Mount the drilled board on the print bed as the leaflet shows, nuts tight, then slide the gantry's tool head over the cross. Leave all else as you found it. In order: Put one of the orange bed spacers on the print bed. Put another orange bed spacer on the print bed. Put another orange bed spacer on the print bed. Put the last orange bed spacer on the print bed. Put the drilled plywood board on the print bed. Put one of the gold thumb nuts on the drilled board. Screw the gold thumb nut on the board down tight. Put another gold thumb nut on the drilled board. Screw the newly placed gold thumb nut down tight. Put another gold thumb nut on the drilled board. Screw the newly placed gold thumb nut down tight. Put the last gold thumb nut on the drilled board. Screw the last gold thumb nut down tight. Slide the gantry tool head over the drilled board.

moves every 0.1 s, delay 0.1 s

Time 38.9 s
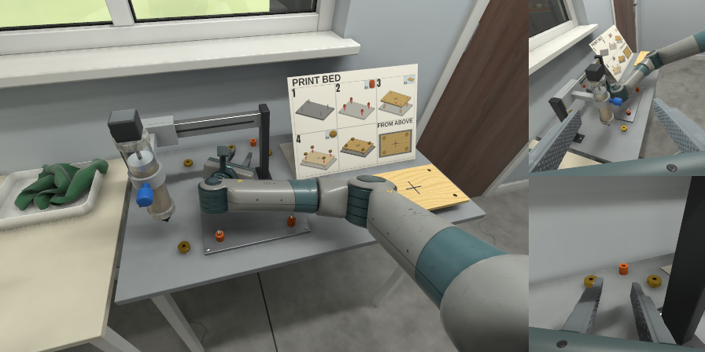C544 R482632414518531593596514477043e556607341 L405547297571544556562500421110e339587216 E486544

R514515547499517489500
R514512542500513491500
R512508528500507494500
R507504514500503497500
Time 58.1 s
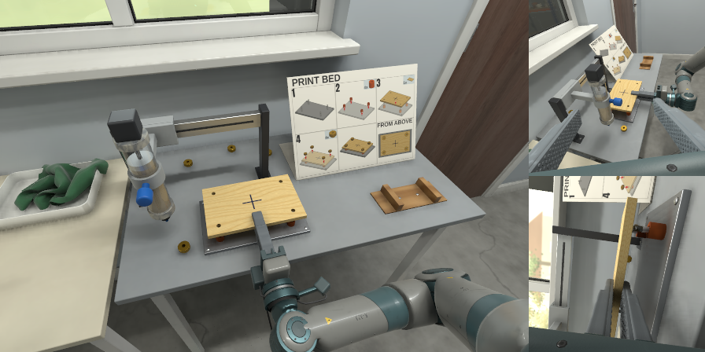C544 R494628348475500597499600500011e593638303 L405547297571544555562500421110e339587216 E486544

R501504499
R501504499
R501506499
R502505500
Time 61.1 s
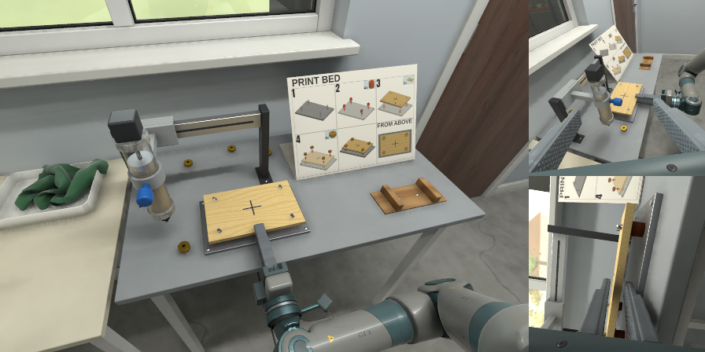C544 R496634341475500597500600500021e595640298 L405547297571544555562500421110e339587216 E486544

R506465500497491500500
R499462526496489497500
R493469548495490492500e515456551
R488477559495492489530e508451556
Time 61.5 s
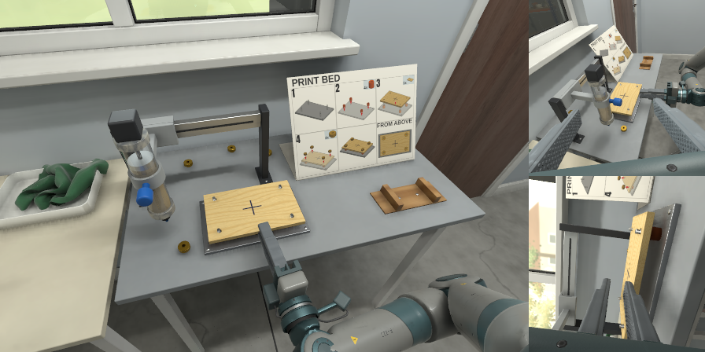C544 R498624339466503594500600497021e600636301 L405547297571544556562500421110e339587217 E486544

R485486564494494486500e499452554
R484491566494497484500e492455550
R483495565494499481500e484459547
R482498563495501479500e476461545
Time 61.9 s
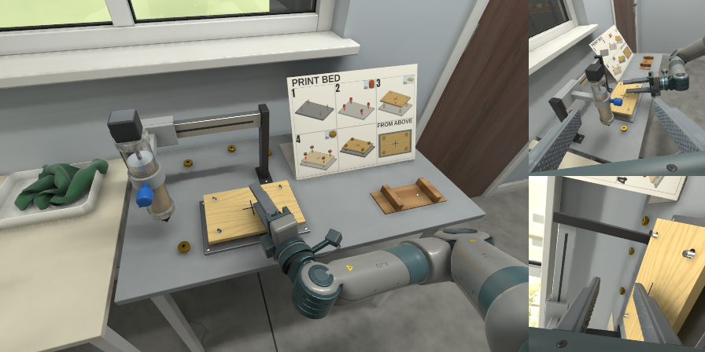C544 R493618360461515591515598491051e601620319 L405547297571544556562500421110e339587216 E486544

R482500558495502477500e469466540
R483502553495503476500e464470536
R484504547495504476500e460474532
R486506543496505476500e457476528
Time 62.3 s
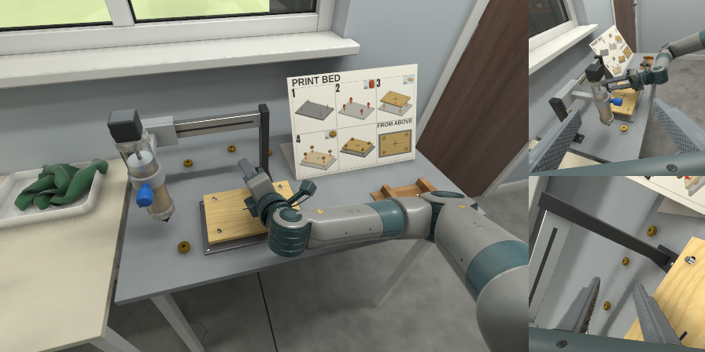C544 R487619380468529590540590485051e592608333 L405547297571544556562500421110e339587216 E486544

R487506539497506476500e456478525
R490507536498507477500
R492508534498507477500
R495508532499508477500
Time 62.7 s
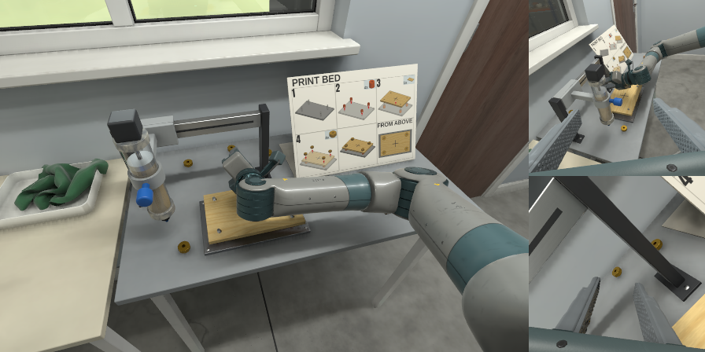C544 R482621395484539591562575479051e577600342 L405547297571544556562500421110e339587216 E486544

R498508530499509477500
R500509527500510478500
R502509525501510478500
R504510523503511478500
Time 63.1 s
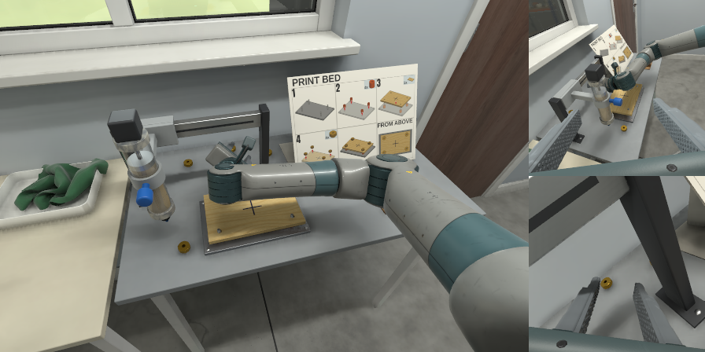C544 R481624406504542591577556471051e563596346 L405547297571544555562500421110e339587216 E486544

R506509522504511478500
R507510520504512479500
R509510519504512480500
R510511518504513480500
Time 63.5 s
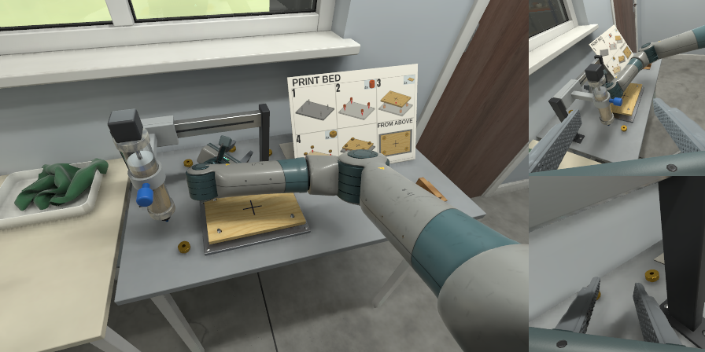C544 R482628414526535590585536461051e549594346 L406547297571544556562500421110e339587216 E486544

R512511516502514481500
R513511514501515482500
R514511510498518485500
R515512505495520489500
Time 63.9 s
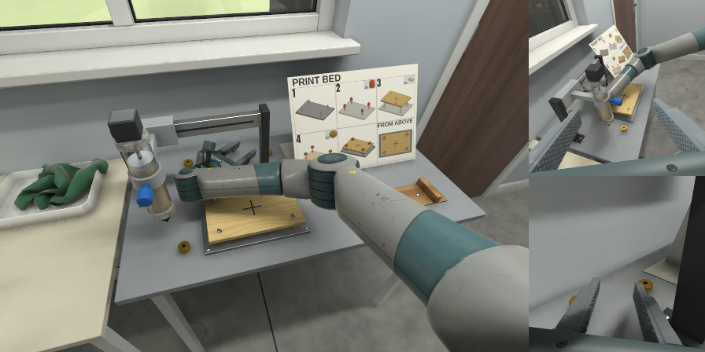C544 R485632420548523585584517448051e534595344 L406547297571544556562500421110e339587216 E486544

R516510499492521494500
R517510493491521499500
R521508493491520501500
R523508496492518502500
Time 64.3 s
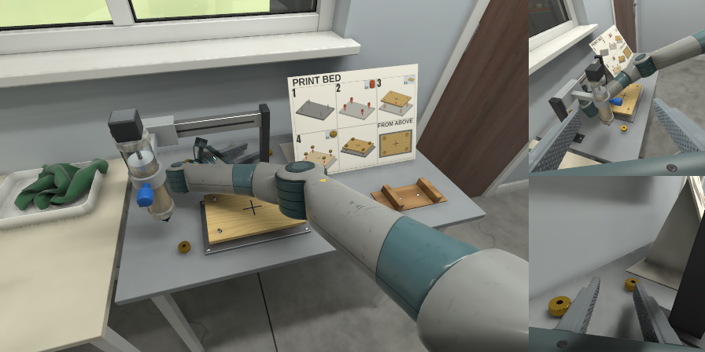C544 R490636421566522571572506431051e518595338 L406547297571544555562500421110e339587216 E486544

R519505498494512502500
hold
hold
hold
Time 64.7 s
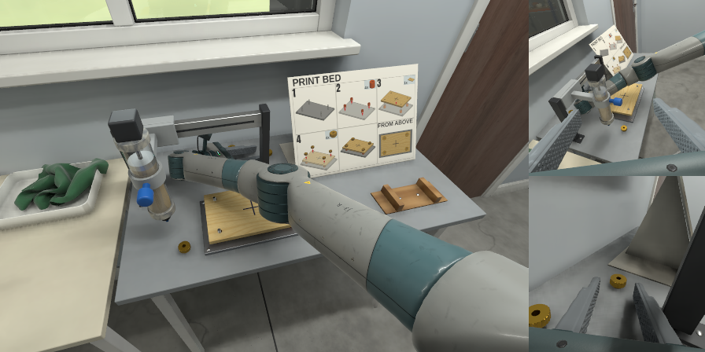C544 R497638420579529555557500418051e510593335 L406547297571544555562500421110e339587216 E486544

hold
R507499503
R514500508
R521500511
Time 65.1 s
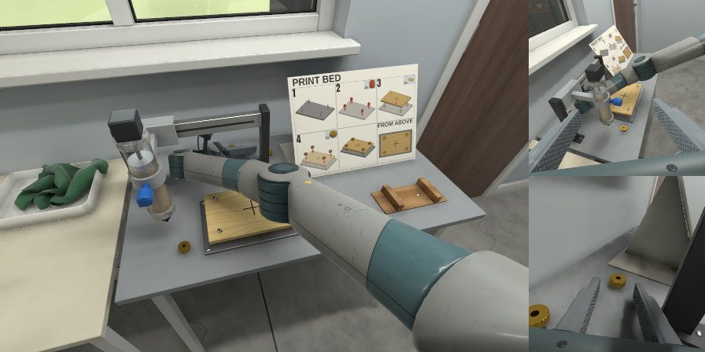C544 R497638420578529555557500418051e510593335 L406547297571544555562500421110e339587216 E486544

R522500511
R517500508
R510499505
R505499502
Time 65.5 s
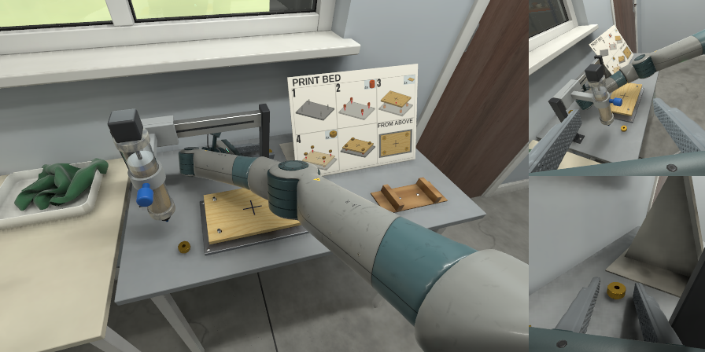C544 R503639424578529555557500418051e515594338 L406547297571544555562500421110e339587216 E486544

hold
hold
R501499499501500500460
R501499499501500500460
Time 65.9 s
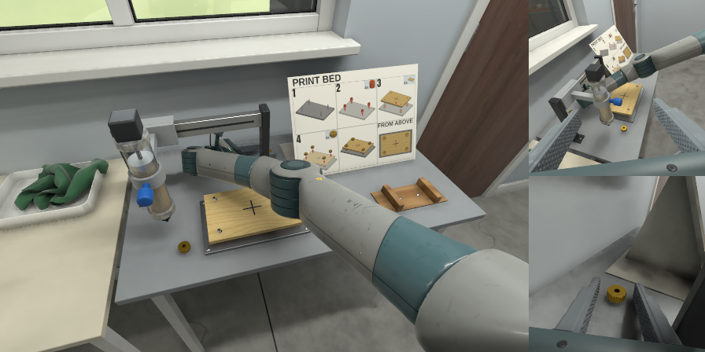C544 R504639425578529555557500418051e516594338 L406547297571544555562500421110e339587216 E486544

R501499499500500500460
hold
R502498498
R502497498
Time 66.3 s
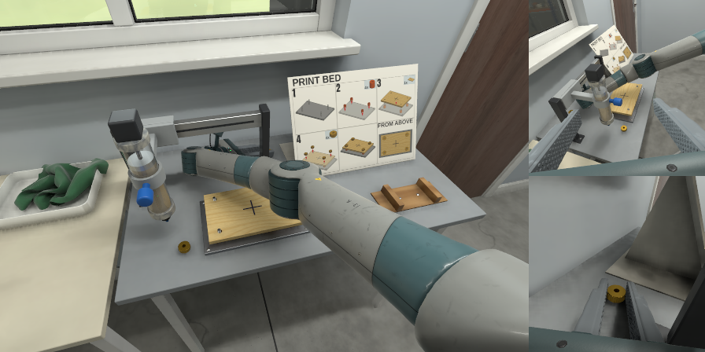C544 R504639425578529555557500418027e515594338 L406547297571544555562500421110e339587216 E486544

R502496499
R501495499
hold
hold
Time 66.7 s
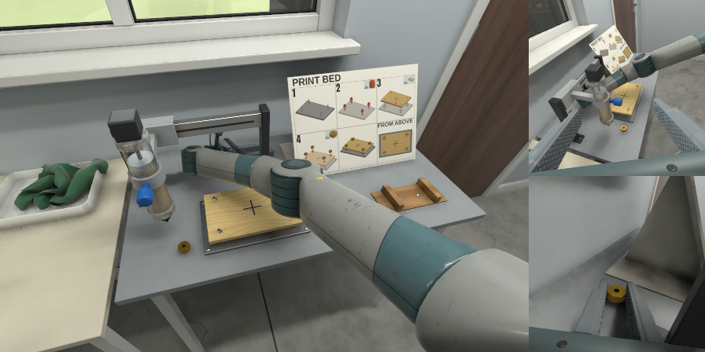C544 R504638425578529555557500418027e516594338 L406547297571544555562500421110e339587216 E486544

hold
R502498499
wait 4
R491496494502497500500
R481494491505493500500
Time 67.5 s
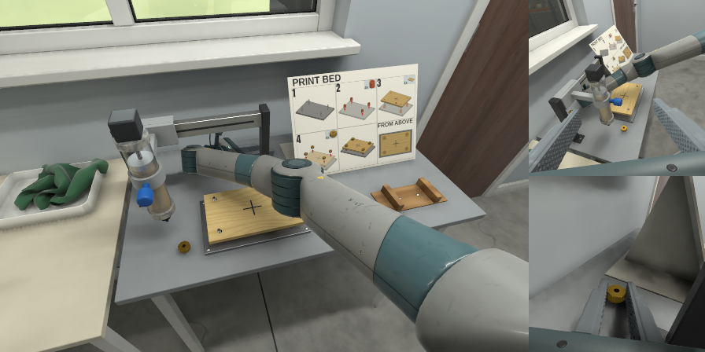C544 R504638425578529555557500418027e516593338 L406547297571544555562500421110e339587216 E486544

R474491491508488499500
R475490495511484499500e516503506
R478488498511482498500e522503507
R479486497511480499500e527500510
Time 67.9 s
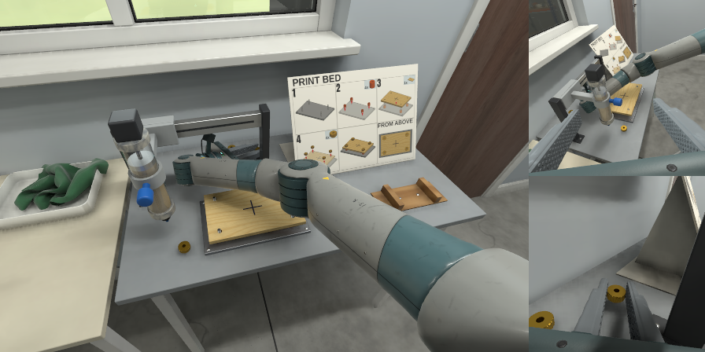C544 R495635423570523568569507428027e520595339 L406547297571544555562500421110e339587216 E486544

R480482494508479500500
R480479490506478501500
R483477486502478502500
R485476483499478504500
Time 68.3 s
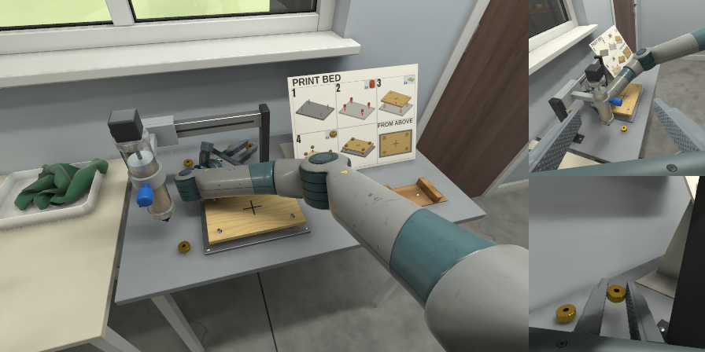C544 R488629421550516585584513448027e532594344 L406547297571544555562500421110e339587216 E486544

R488475480496479505500
R489474477495479505500
R491474473495478505500
R494476469496478504500
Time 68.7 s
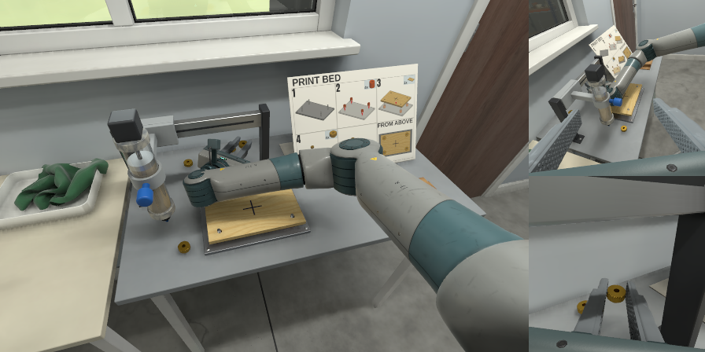C544 R483621414526522594594516470027e547589348 L406547297571544555562500421110e339587216 E486544

R497478462497477503500
R501481455498478502500
R508486448498478500500e547487500
R517490444498479498500e548488497
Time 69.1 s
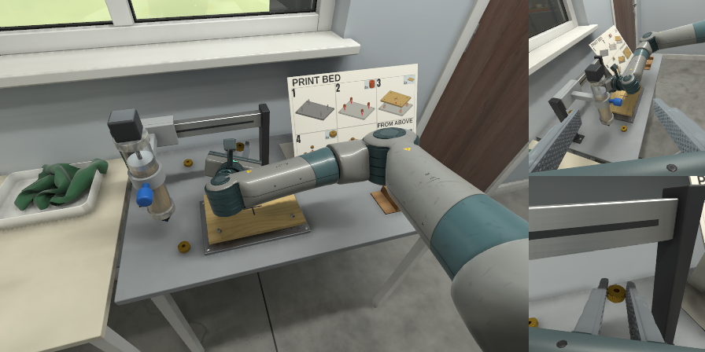C544 R482615401500526597598519495027e563583350 L406547297571544555562500421110e339587216 E486544

R531497448498482496500e555488494
R544503456497486493500
R555507467499492490500
R558510475501496489500
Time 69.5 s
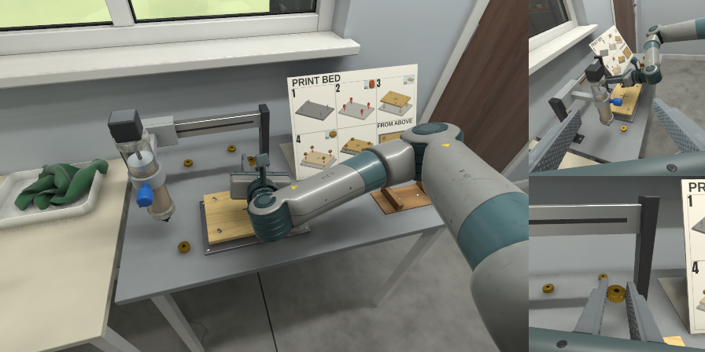C544 R492614384481529594598514515027e581580349 L405547297571544555562500421110e339587216 E486544

R551516482502499489500
R540520488502501491500
R524516493
hold
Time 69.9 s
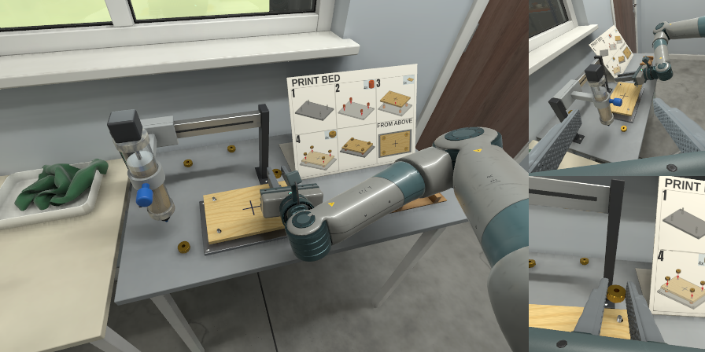C544 R508619378483529594598502517027e596579344 L405547297571544555562500421110e339587216 E486544

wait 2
R501499500
hold
R501501500
R501505499
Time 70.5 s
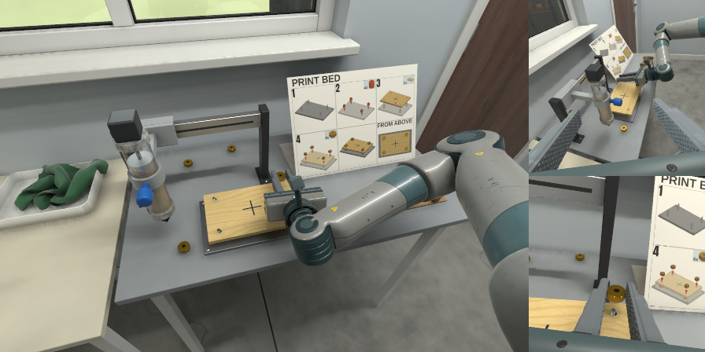C544 R510621378484529594599501516027e597580343 L405547297571544555562500421110e339587216 E486544

R501509499
R502511499500500499500
R502510500
R501508499
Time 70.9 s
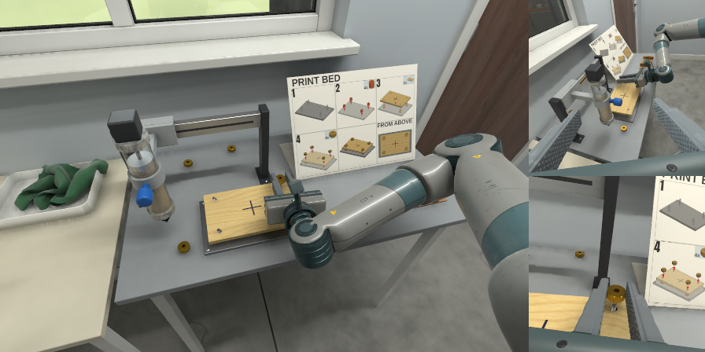C544 R510624378484529594599500516027e597582343 L405547297571544555562500421110e339587216 E486544

R501506499
R501504499
R501503499
R501503499
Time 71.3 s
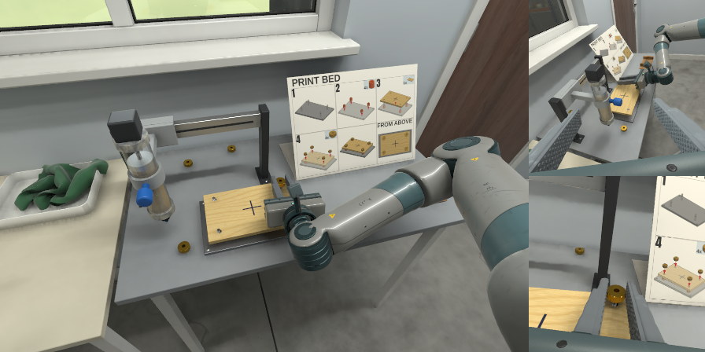C544 R510626378484529594599500516027e597583342 L405547297571544555562500421110e339587216 E486544

R501503499
R501503500
Re499499501
R501501500
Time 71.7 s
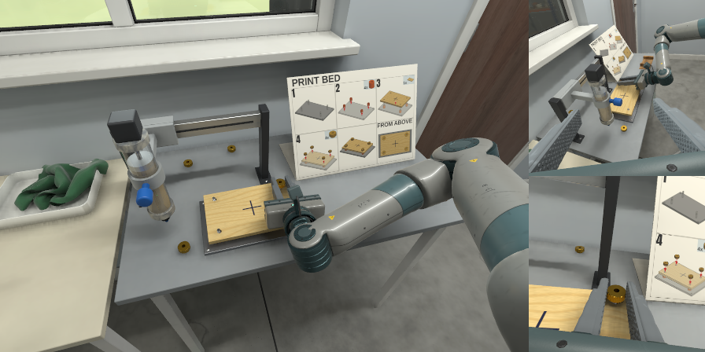C544 R510627378484529594599500517027e597584342 L405547297571544555562500421110e339587216 E486544

R501501500501500500515
hold
hold
hold
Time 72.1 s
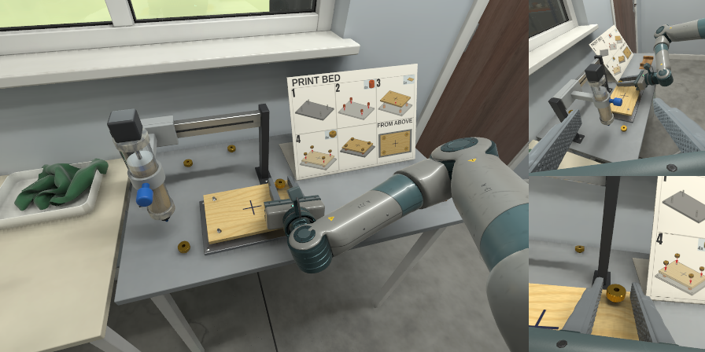C544 R510628378484529595599500516042e597584342 L405547297571544555562500421110e339587216 E486544

hold
hold
R503490490496500501500
R506481482492499503500
R507476483486499505500
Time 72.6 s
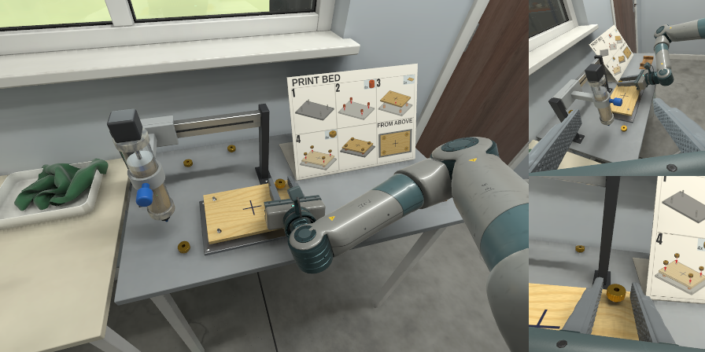C544 R510626376484530594599501517042e597584342 L405547297571544555562500421110e339587216 E486544

R507478490482499506500
R505481499480500506500
R504484504479500506500
R504485506478500506500e525462494
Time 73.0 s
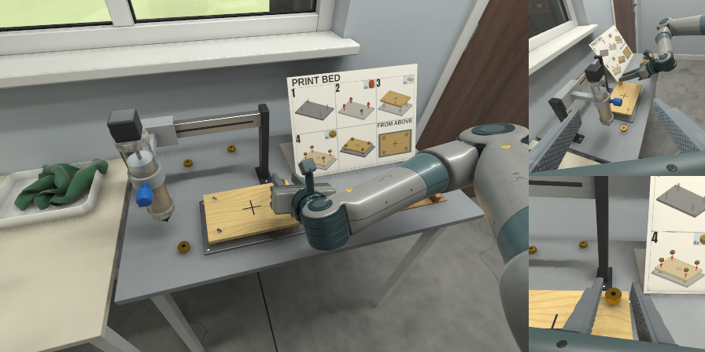C544 R512619373481548586598510516042e604575342 L405547297571544555562500421110e339587216 E486544

R504485507478500506500e524461493
R503486506477500506500
R502487505477501505500
R502488505477501504500
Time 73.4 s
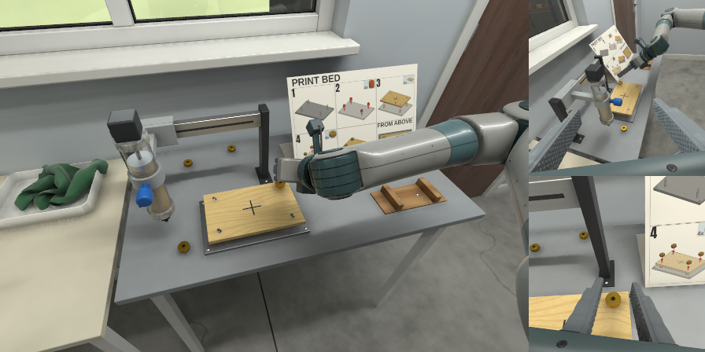C544 R513615376477567571597520512042e611563340 L405547297571544556562500421110e339587216 E486544

R501489505477502503500
R500491503477502501500
R499493502477503499500
R497497500478503497500
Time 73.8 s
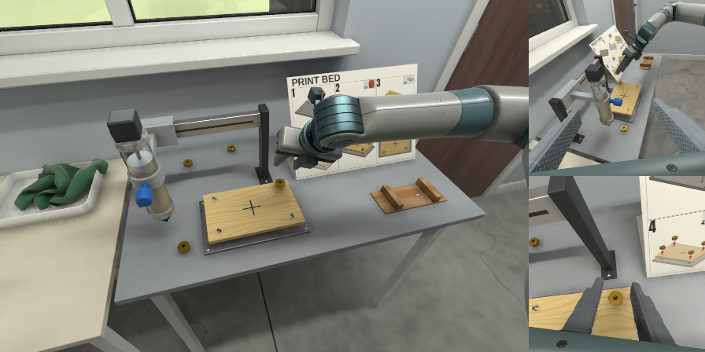C544 R513612378477581554597525504042e614554339 L405547297571544556562500421110e338587216 E486544

R496502499478504495500
R496507497479504493500
R496512496479504492500
R497517495480504491500
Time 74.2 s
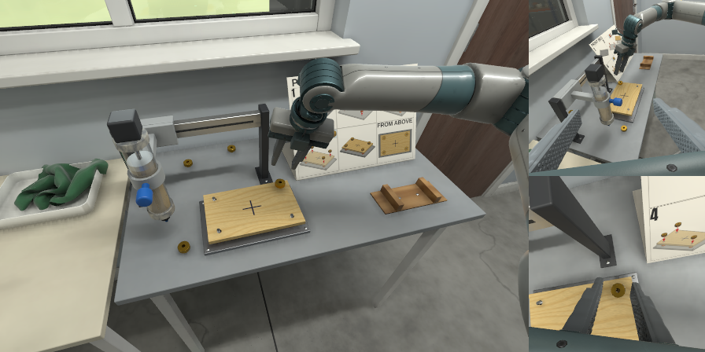C544 R512612378483593532598520494042e607550342 L405547297571544556562500421110e339587216 E486544

R498521495480505491500
R499526494481505491500e467507514
R499528495483505491500e469508512
R500521496489503494500
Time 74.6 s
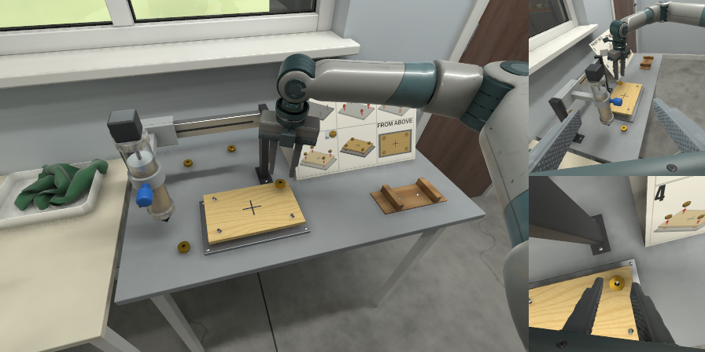C544 R511619376494599510599507486042e597551347 L405547297571544556562500422110e339587216 E486544

hold
hold
hold
hold
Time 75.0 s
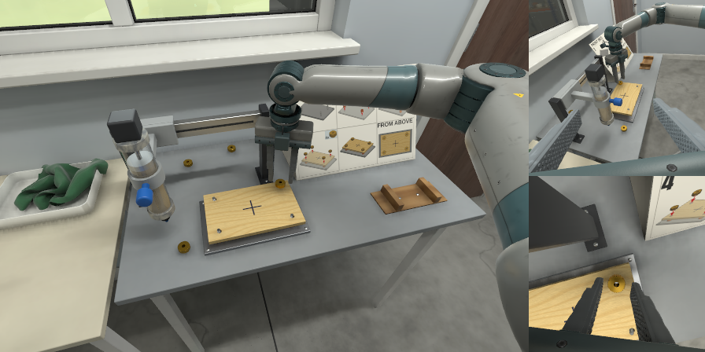C544 R510625375499600500598500483042e592552349 L405547297571544555562500421110e339587216 E486544

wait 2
R500503499500501500500
R500507499500501499500
R500512499
R501514500
